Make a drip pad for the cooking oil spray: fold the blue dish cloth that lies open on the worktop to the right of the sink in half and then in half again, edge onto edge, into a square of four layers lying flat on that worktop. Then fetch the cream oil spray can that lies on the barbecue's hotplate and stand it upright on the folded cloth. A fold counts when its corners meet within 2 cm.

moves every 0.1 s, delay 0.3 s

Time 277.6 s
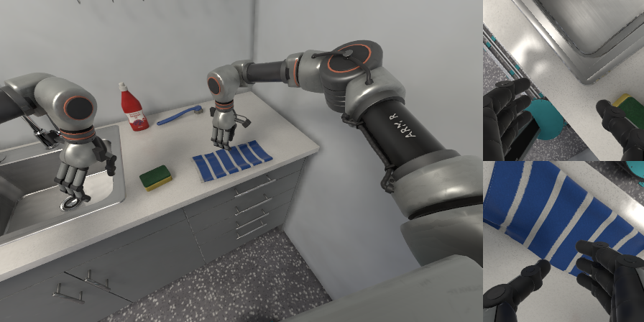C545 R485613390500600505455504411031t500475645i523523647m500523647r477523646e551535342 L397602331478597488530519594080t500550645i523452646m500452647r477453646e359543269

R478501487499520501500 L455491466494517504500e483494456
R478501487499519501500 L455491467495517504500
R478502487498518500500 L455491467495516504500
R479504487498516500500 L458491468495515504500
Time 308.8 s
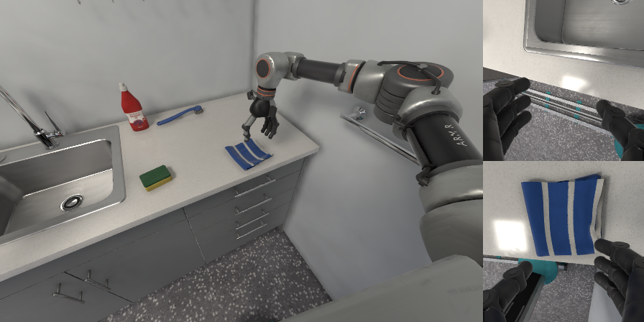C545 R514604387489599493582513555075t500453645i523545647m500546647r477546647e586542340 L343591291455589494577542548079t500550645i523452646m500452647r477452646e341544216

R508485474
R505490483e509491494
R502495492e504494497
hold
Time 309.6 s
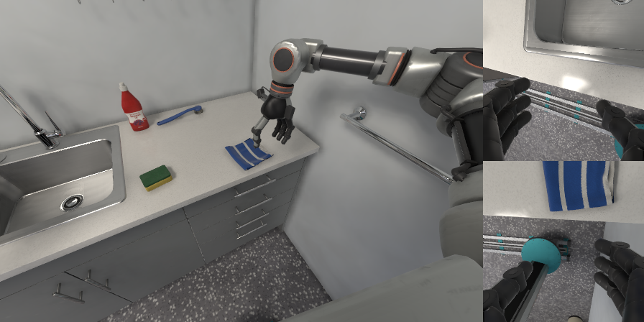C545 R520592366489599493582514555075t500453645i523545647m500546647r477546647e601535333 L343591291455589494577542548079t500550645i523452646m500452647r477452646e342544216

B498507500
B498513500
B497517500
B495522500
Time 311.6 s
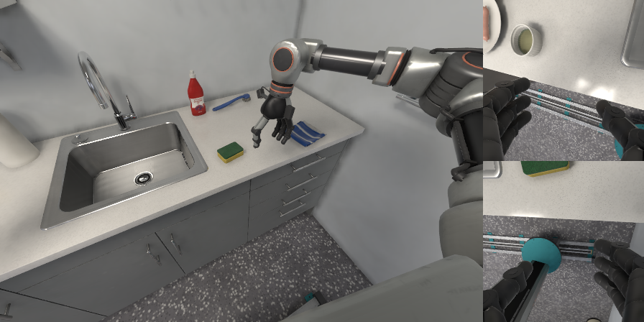C545 R520592366489599492582514555075t500453645i523545647m500546647r477546647e604535335 L343591291455589494577542548079t500550645i523452646m500452647r477452646e345544218

B485572499
B485572499
B485571500
B485571500
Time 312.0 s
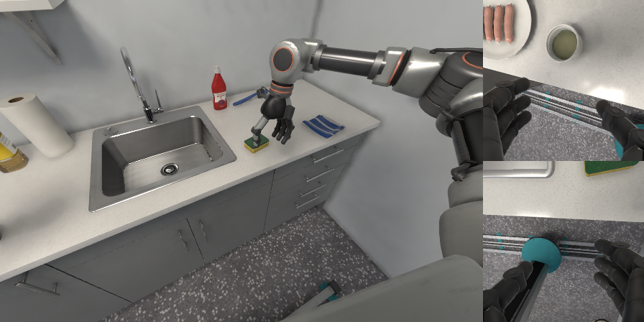C545 R520592366489599492582514555075t500453645i523545647m500546647r477546647e601535333 L343591291455589494577542548079t500550645i523452646m500452647r477452646e342544216

B485570500
B485569499
B486568499
B487566500
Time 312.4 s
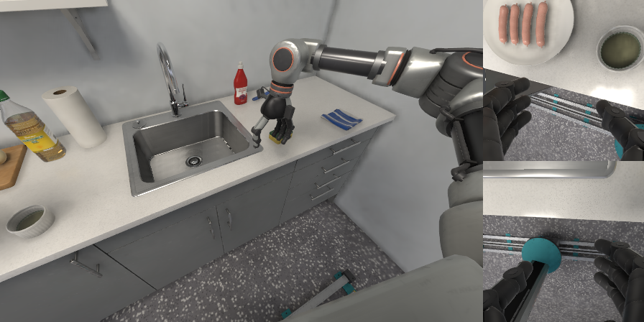C545 R520592366489599492582514555075t500453645i523545647m500546647r477546647e604535335 L343591291455589494577542548079t500550645i523452646m500452647r477452646e345544218

B486563500
B486561500
B488559500
B489556500
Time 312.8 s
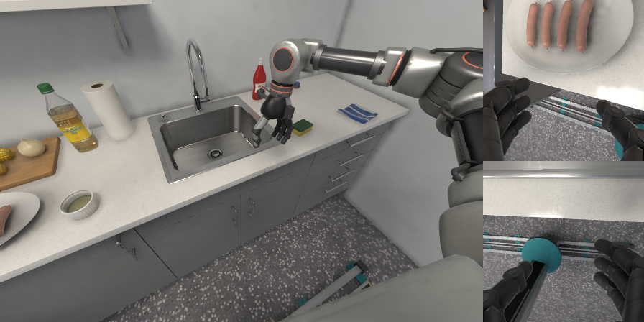C545 R520592366489599492582514555075t500453645i523545647m500546647r477546647e604535335 L343591291455589494577542548079t500550645i523452646m500452647r477452646e345544218

B489552499
B489548499
B490545500
B492541500
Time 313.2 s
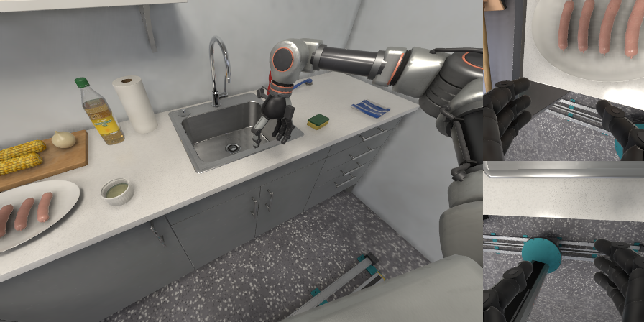C545 R520592366489599492582514555075t500453645i523545647m500546647r477546647e601535333 L343591291455589494577542548079t500550645i523452646m500452647r477452646e342544216

B492536500
B493532500
B495528500
B495523500
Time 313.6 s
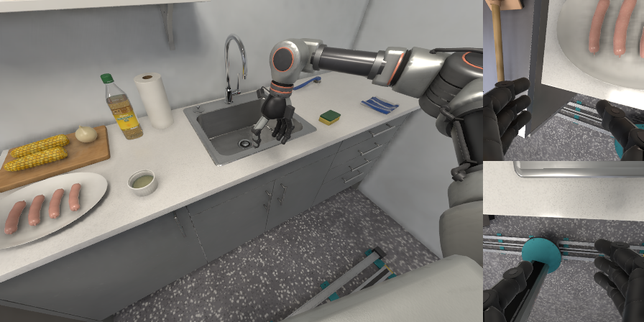C545 R520592366489599492582514555075t500453645i523545647m500546647r477546647e603535334 L343591291455589494577542548079t500550645i523452646m500452647r477452646e344544217

B495518500
B497513500
B499508500
B499504500
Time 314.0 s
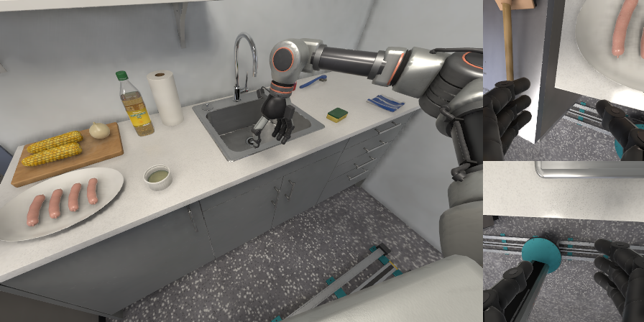C545 R520592366489599492582514555075t500453645i523545647m500546647r477546647e602535333 L343591291455589494577542548079t500550645i523452646m500452647r477452646e343544217

B499503500
B499506500
B498511500
B496517499
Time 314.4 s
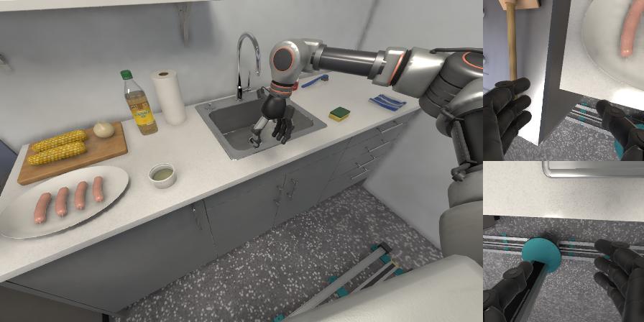C545 R520592366489599492582514555075t500453645i523545647m500546647r477546647e601535333 L343591291455589494577542548079t500550645i523452646m500452647r477452646e342544216

B495522499
B494527500
B493531500
B493536500
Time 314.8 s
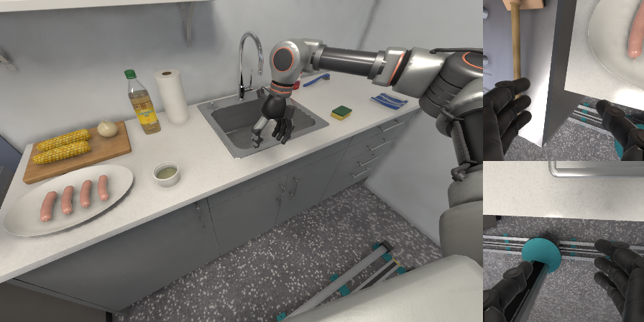C545 R520592366488599492582514555075t500453645i523545647m500546647r477546647e601535333 L343591290455589494577542548079t500550645i523452646m500452647r477452646e342544216

B492540500
B490544500
B489547499
B489551499
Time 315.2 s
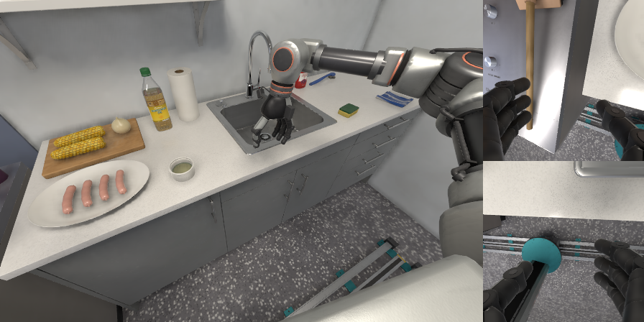C545 R520592366488599492582514555075t500453645i523545647m500546647r477546647e600535333 L343591291455589494577542548079t500550645i523452646m500452647r477452646e341544216

B489555499
B487558500
B486560500
B487563499
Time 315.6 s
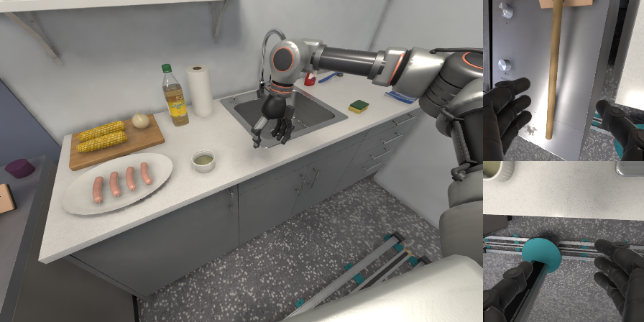C545 R520592366488599492582514555075t500453645i523545647m500546647r477546647e603535335 L343591291455589494577542548079t500550645i523452646m500452647r477452646e344544218

B486565499
B485567499
B485569499
B484570499
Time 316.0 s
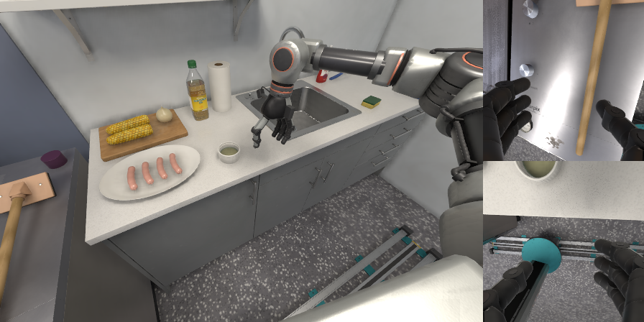C545 R520592366489599492582514555075t500453645i523545647m500546647r477546647e604535335 L343591291455589494577542548079t500550645i523452646m500452647r477452646e345544218

B484571500
B484571500
B484571499
B484571499
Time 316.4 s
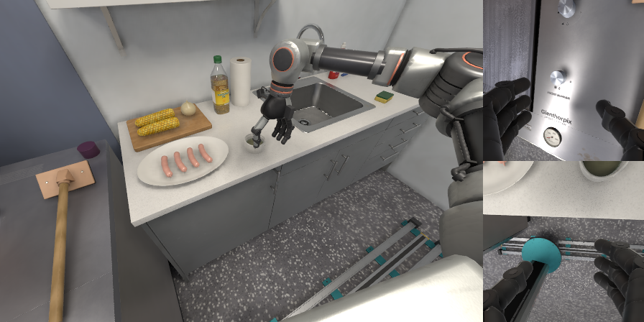C545 R520592366489599492582514555075t500453645i523545647m500546647r477546647e604535335 L343591291455589494577542548079t500550645i523452646m500452647r477452646e345544218

B484571499
B485570500
B485569500
B484567499
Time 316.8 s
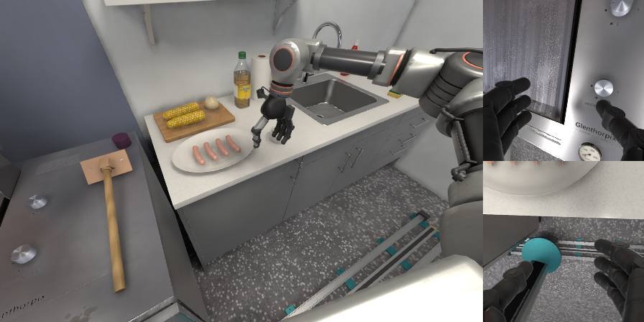C545 R520592366489599492582514555075t500453645i523545647m500546647r477546647e604535335 L343591291455589494577542548079t500550645i523452646m500452647r477452646e345544218

B485565499
B486563499
B486561499
B487558500
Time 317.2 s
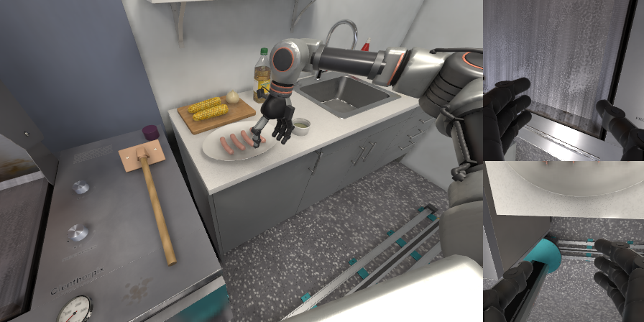C545 R520592366489599492582514555075t500453645i523545647m500546647r477546647e604535335 L343591291455589494577542548079t500550645i523452646m500452647r477452646e345544218

B488554500
B488551500
B489548499
B491541499
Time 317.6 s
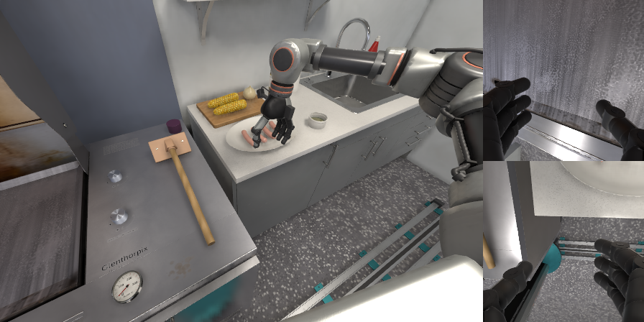C545 R520592366489599492582514555075t500453645i523545647m500546647r477546647e604535334 L343591291455589494577542548079t500550645i523452646m500452647r477452646e345544218

hold
hold
hold
hold
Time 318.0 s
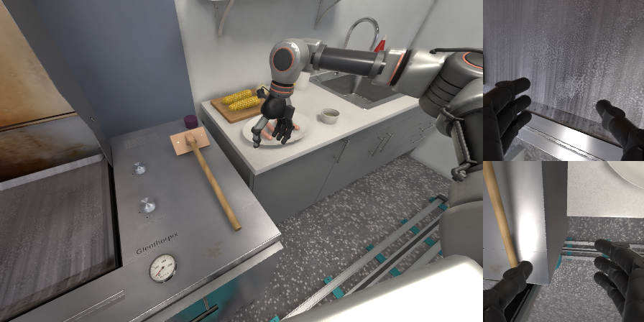C545 R520592366489599492582513555075t500453645i523545647m500546647r477546647e603535334 L343591291456589494577542548079t500550645i523452646m500452647r477452646e344544217

hold
hold
hold
hold
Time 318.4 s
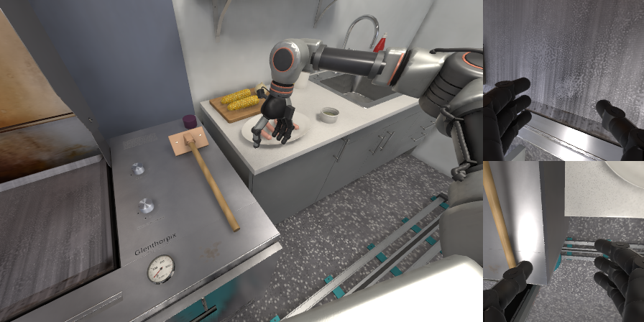C545 R520593366488599492582514555075t500453645i523545647m500546647r477546647e599535332 L343590290455589493577543548079t500550645i523452646m500452647r477452646e340544215

hold
hold
hold
hold
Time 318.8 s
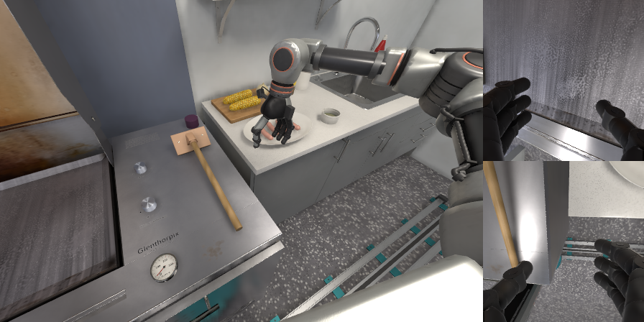C545 R520592366489599492582514555075t500453645i523545647m500546647r477546647e601535333 L343591291455589494577542548079t500550645i523452646m500452647r477452646e342544216

hold
hold
hold
hold
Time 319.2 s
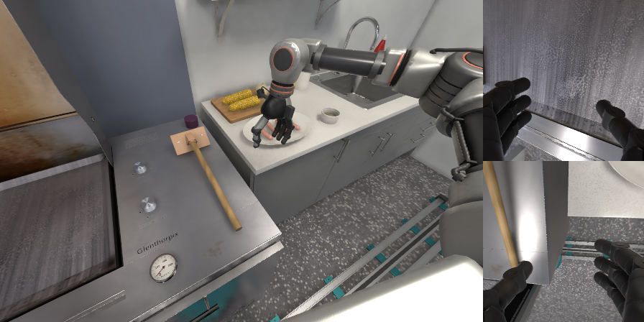C545 R520592366489599492582514555075t500453645i523545647m500546647r477546647e601535333 L343591291455589494577542548079t500550645i523452646m500452647r477452646e342544216

hold
L489501492
L479501484
L469501477501500500500
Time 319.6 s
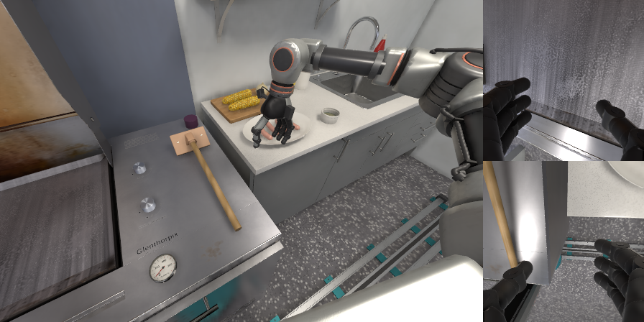C545 R520592366489599492582514555075t500453645i523545647m500546647r477546647e600535333 L343591291455589494577542548079t500550645i523452646m500452647r477452646e341544216

L460501471501501501500
L456501468
L456501468
L457502468501500501500
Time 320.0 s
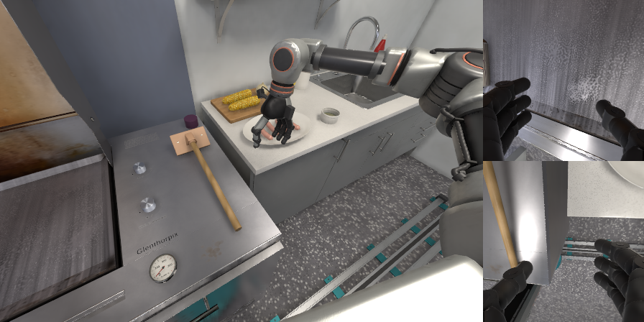C545 R520592366489599492582514555075t500453645i523545647m500546647r477546647e601535333 L332591283455589494577542548079t500550645i523452646m500452647r477452646e342547207

L457502469501501501500
L456501468
L456501468e508510478
L456502468501501501500e508512480
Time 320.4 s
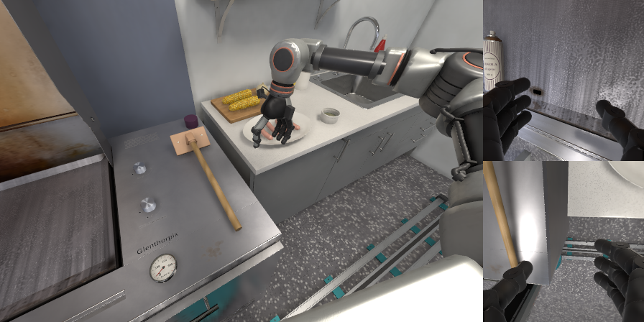C545 R520592366489599492582514555075t500453645i523545647m500546647r477546647e601535333 L313592269455589496578542547079t500550645i523452646m500452647r477452646e344552191

L456502469e507509483
L456501469e506506486
L456502468501500501500e504504491
L456505470e503504494
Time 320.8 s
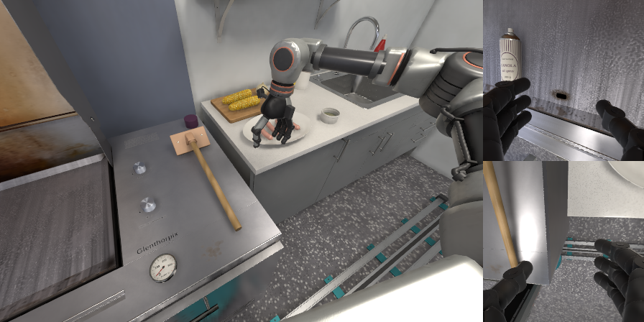C545 R520592366489599492582514555075t500453645i523545647m500546647r477546647e601535333 L296593256455589497578542547079t500550645i523452646m500452647r477452646e348556181

L456509471
L455513473500501502500
L456516474
L458518477
